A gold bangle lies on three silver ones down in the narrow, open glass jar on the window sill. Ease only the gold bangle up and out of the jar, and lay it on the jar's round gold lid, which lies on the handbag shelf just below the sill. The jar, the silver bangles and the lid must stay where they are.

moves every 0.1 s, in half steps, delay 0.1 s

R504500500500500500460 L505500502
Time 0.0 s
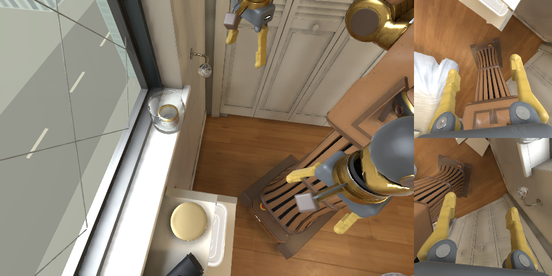C560 R525589367502600501441501581100e587486370 L552601274500600500441500580100e620507264

R491502500499502503460
R474508497498506505460
R446520490497514508460
R420530486496520511460
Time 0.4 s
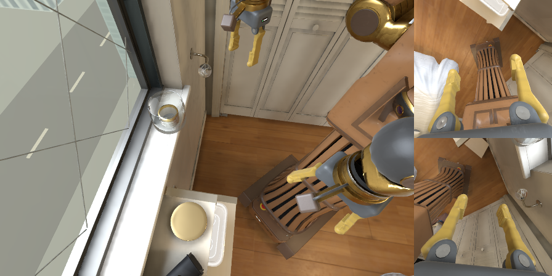C560 R522590366500600500442500582051e585486370 L552601274500600500441500580100e620507264

R402538481495524513464
R389542478494526516500
R383544479493528517500
R380546478493528517500
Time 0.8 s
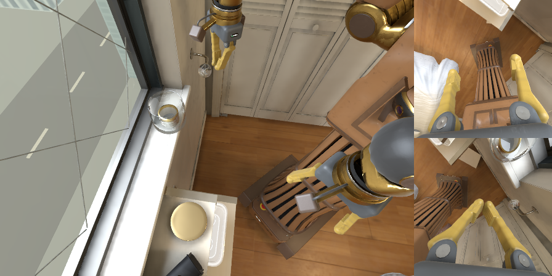C560 R502598362492600498457499590001e568493366 L552601274500600500441500580100e620507264

R380546478492530520500
R384546476493534521500
R394546478493534521500
R405546479492530520500
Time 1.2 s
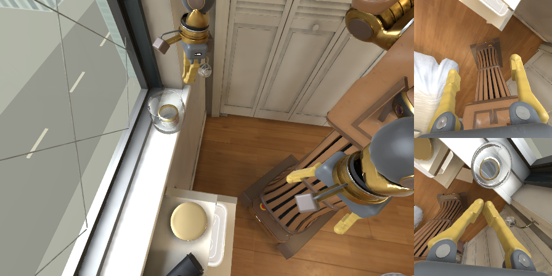C560 R484605358483598496472499596001e557500364 L552601274500600500441500580100e620507264

R416548483494520514500
R428550488
R445548491498504505500
R466542494
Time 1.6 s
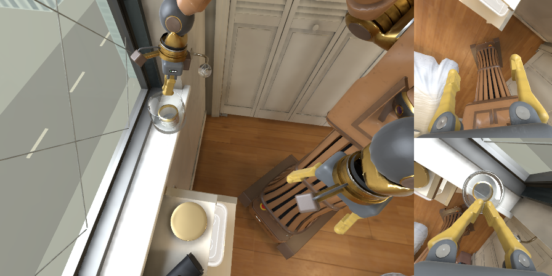C560 R469614355476597496483500599001e546510360 L552601274500600500441500580100e620507264

R485528496
hold
hold
hold
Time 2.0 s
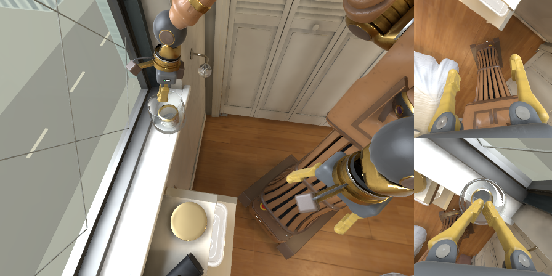C560 R465619354475597495484500599001e541516360 L552601274500600500441500580100e620507264

hold
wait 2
R504496505
R504494505
hold
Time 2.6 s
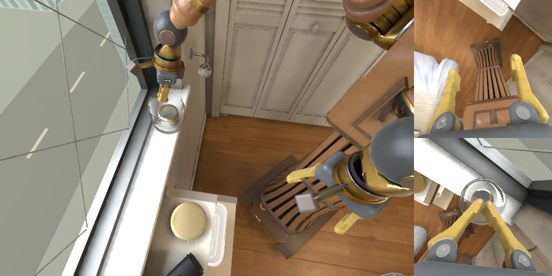C560 R466619354475597495483500599001e541515360 L552601274500600500441500580100e620507264

hold
hold
R504512505
R505526506
R506546508
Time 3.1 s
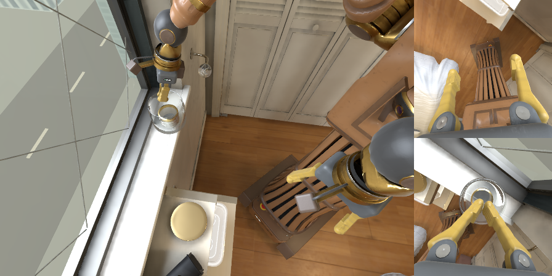C560 R466619354474597495483500599001e541515360 L552601274500600500441500580100e620507264

R506556508
R505562506
R504560505
R502552504
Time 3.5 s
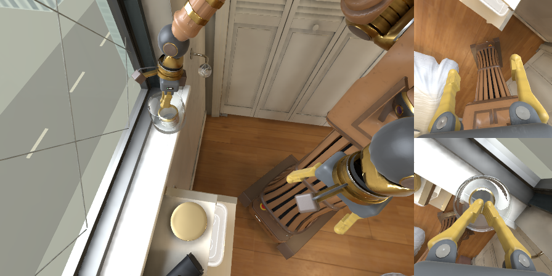C560 R466628355475597495483500599001e538520361 L552601274500600500441500580100e620507264

R503542505
R504532505
R504522505
hold
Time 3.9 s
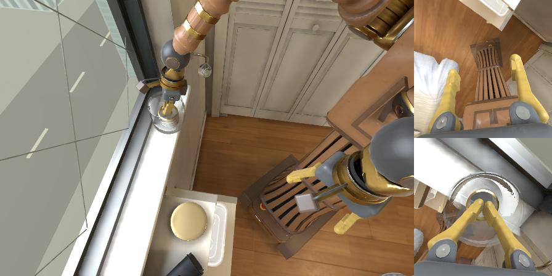C560 R466636355475597495483500599001e534525361 L552601274500600500441500580100e620507264

R504504503
hold
hold
hold
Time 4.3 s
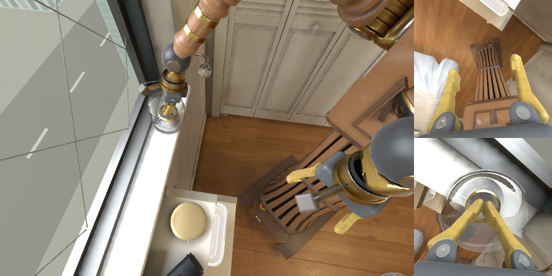C560 R466638355475597495483500599001e534527361 L552601274500600500441500580100e620507264

R504496503502500499523
hold
hold
R503498505
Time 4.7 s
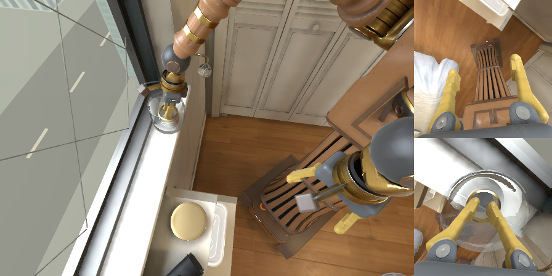C560 R466638355475597496483500599023e534527361 L552601274500600500441500580100e620507264

hold
hold
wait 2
R504496503498502501505
R504492503
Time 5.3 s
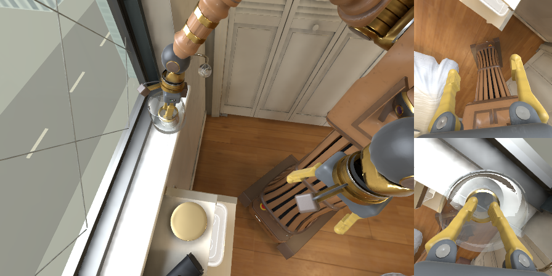C560 R466638355475597496483500599024e534527361 L552601274500600500441500580100e620507264

R504484503
R504472505501500502500
R504456505
R504442503e509498469
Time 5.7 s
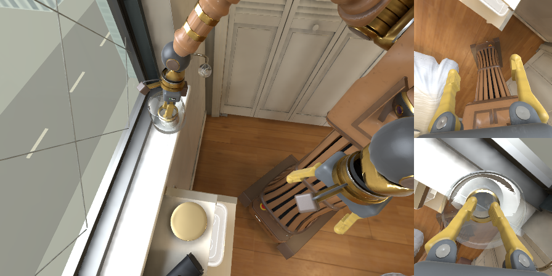C560 R466635355474597496484500599026e535524361 L552601274500600500441500580100e620507264

R501428502500500500500e514492469
R502424504
R502430504
R504444505
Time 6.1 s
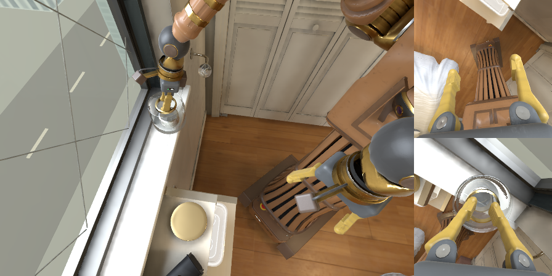C560 R466625355474597496484500599026e539519360 L552601274500600500441500580100e620507264

R504466503
hold
hold
hold
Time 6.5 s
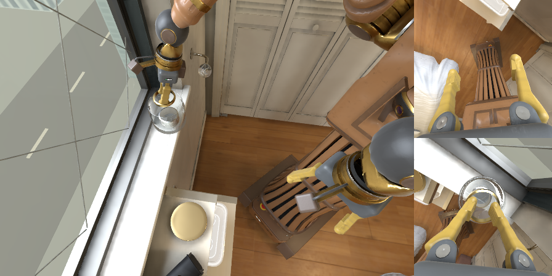C560 R466618355475597496484500599026e542515359 L552601274500600500441500580100e620507264

hold
R507496488500498500500
R513496467500494500500
R519494438500490500500
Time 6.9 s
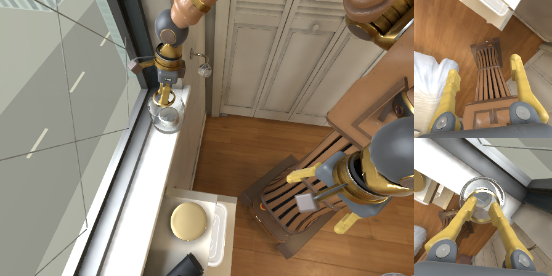C560 R467618353475597496483500598026e542515358 L552601274500600500441500580100e620507264

R525492414500486500500
R531492394500484500500
R534496381500482500500
R536502376500480500500
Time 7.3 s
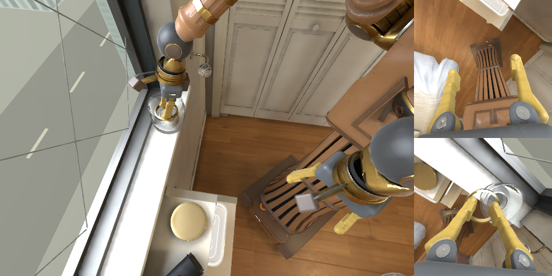C560 R470617338475597494475500597026e545514352 L552601274500600500441500580100e620507264

R535508374498478501500
R535514374498476501500
R533520375498474501500
R534528377500472500500
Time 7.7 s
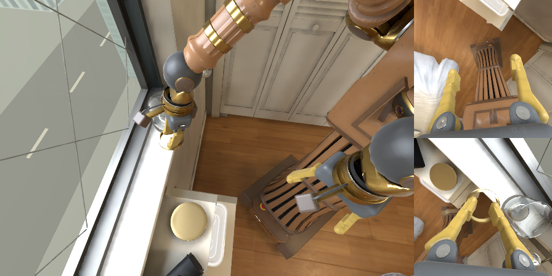C560 R475619316476597491462499593026e549516341 L552601274500600500441500580100e620507264

R533536380498472501500
R531550385498470501500
R530562392497470499500
R527578405497472499500
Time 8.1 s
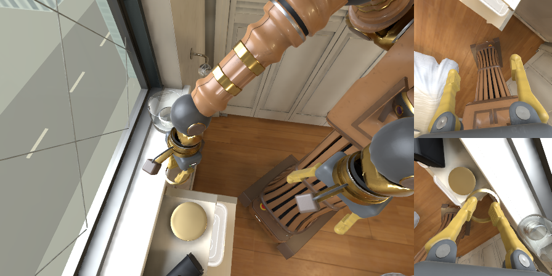C560 R480627295478597487447499585026e551524331 L552601274500600500441500580100e620507264

R524592417498478501500
R521604434498486501500
R517610447498492501500
R513614463498496501500
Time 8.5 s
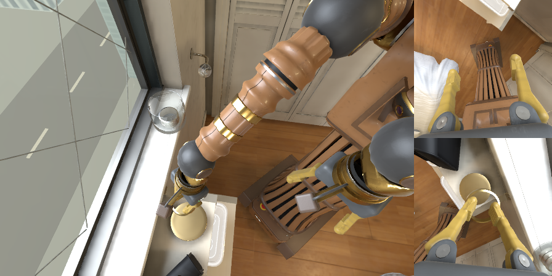C560 R484643280480597484437500578026e549538323 L552601274500600500441500580100e620507264

R510614475498496501500
R510604489
R508588498498498501500
R508566507
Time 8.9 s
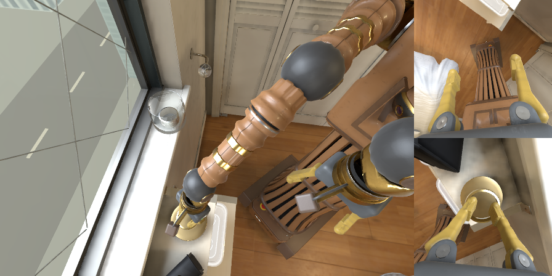C560 R485662274481597484435500576026e547557320 L552601274500600500441500580100e620507264

R507546510
R507524510500500500500
hold
hold
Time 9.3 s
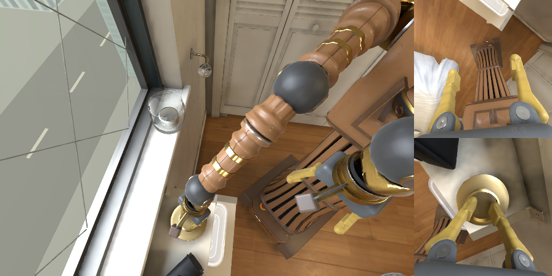C560 R485671274481597484435500576026e546567320 L552601274500600500441500580100e620507264

hold
hold
hold
R511504513
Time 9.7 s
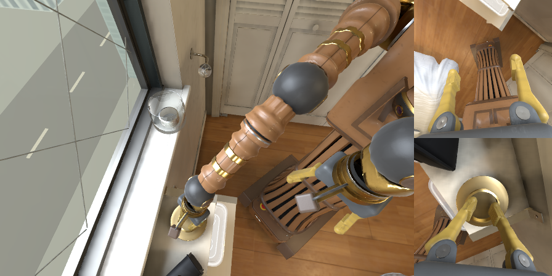C560 R485671274481597483435500576026e546567320 L552601274500600500441500580100e620507264

R511508514
R512514516
R511512514
R513512514
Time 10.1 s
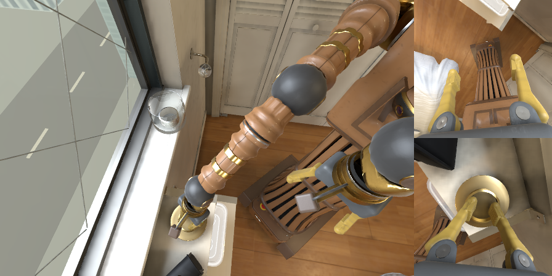C560 R485672274481597483435500576026e546568320 L552601274500600500441500580100e620507264

R513510514
R513508514
R511506514
R511508514
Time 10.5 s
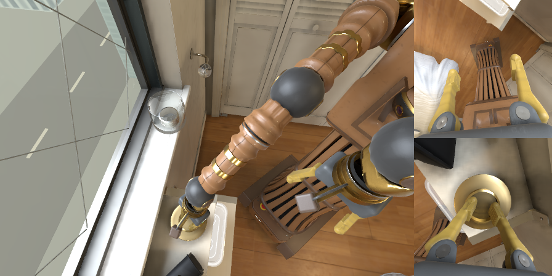C560 R485674274481597483435500576026e546571321 L552601274500600500441500580100e620507264

R512508516
R514500515 L505500502
hold
hold
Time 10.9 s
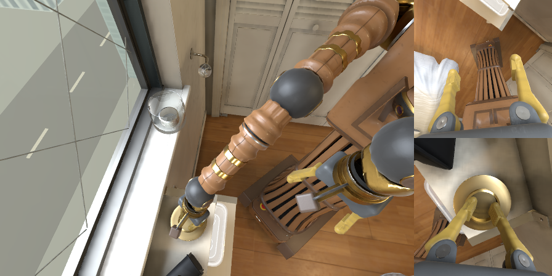C560 R485674274481597483435500576026e546571321 L552602274500600500441500580100e620507264

hold
hold
hold
R513496514502500499483
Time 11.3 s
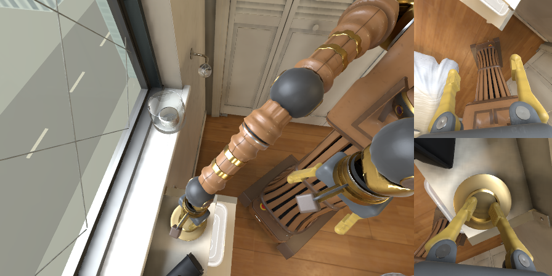C560 R485674274481597483435500576026e546571321 L553602274500600500441500580100e620507264

R513492514
R512482512
R511472510
R511458510499500498500
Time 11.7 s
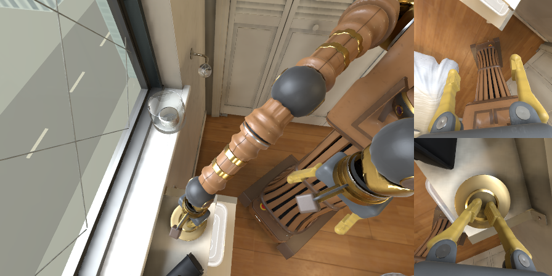C560 R485672274480597484434500575008e546569320 L553602274500600500441500580100e620507264

R517448516
R525448524500502500500
R529456528
R524470522
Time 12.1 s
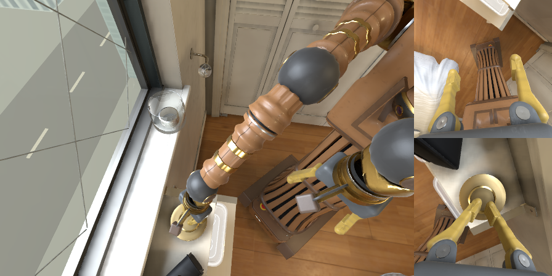C560 R488664276480597483435500576008e547557320 L553602274500600500441500580100e620507264

R512482512
hold
hold
hold
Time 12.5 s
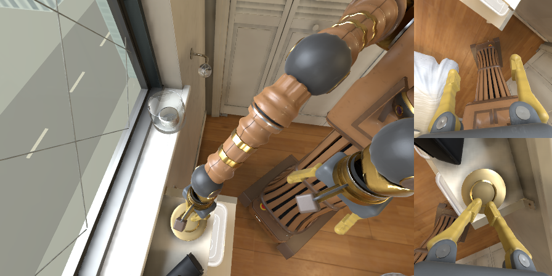C560 R489662277480597484435500576008e547554320 L552602274500600500441500580100e620507264

R516484515500500500540
R528472526500500500540
R547452542498500501540
R561440553498500501540
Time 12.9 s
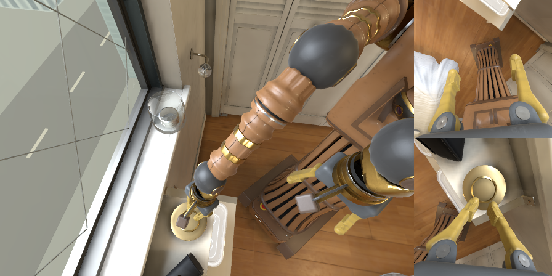C560 R491659280480597484435499576027e548550320 L552602274500600500441500580100e620507264

R566432559500500500540
R564432558499500498540
R552444548501500497525
R538458537
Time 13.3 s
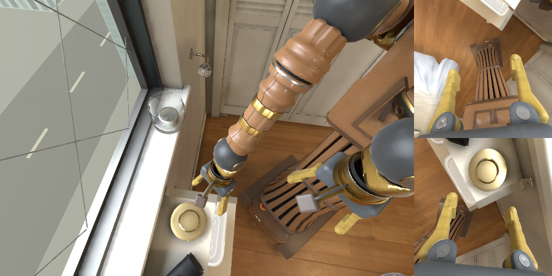C560 R502648289480596483435500576100e551533325 L553602274500600500441500580100e620507264

R524478522
L503498501
R504496505500500500500
hold
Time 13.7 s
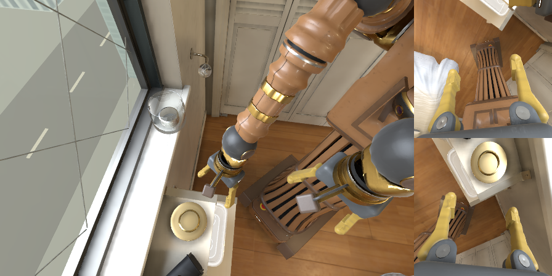C560 R505644292481597483434500576100e553526328 L553602274500600500441500580100e620507264

hold
hold
hold
hold
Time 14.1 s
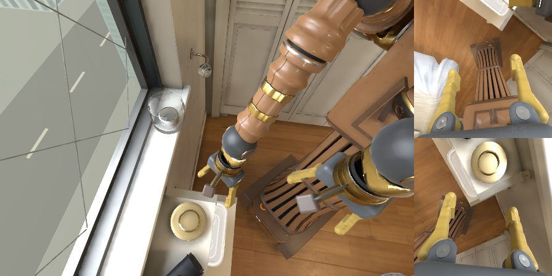C560 R505644292481597483434500575100e553526328 L552602274500600500441500580100e620507264

hold
hold
hold
hold
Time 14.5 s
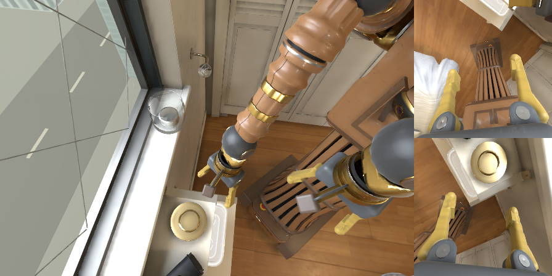C560 R505644292481597483434500575100e553526328 L552602274500600500441500580100e620507264

hold
hold
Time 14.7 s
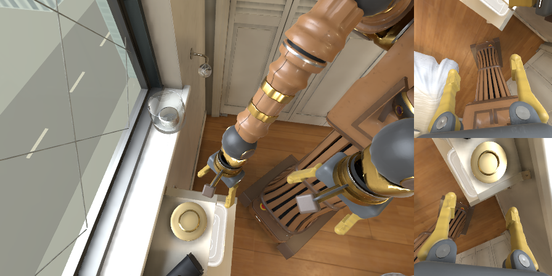C560 R505644292481597483434500575100e553526328 L552602274500600500441500580100e620507264

R504498503
done
